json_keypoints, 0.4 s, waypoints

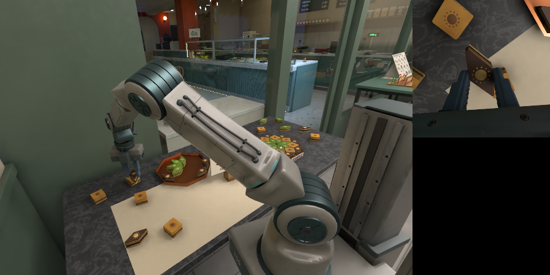R 416 -484 954, 0 0 -100, -95 31 0, 30. Base. Camera 330 231 1415, -27 -86 -44, -94 33 -6
{"arm": {"points": [416.3, -484.1, 1074.3, 440.1, -491.8, 954.3, 392.6, -476.6, 954.3]}, "base": [0.0, 0.0, 0.000]}

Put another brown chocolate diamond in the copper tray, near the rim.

{"arm": {"points": [326.0, -554.4, 1064.7, 346.9, -565.9, 944.8, 305.3, -544.5, 944.6]}, "base": [0.1, 0.0, 0.000]}
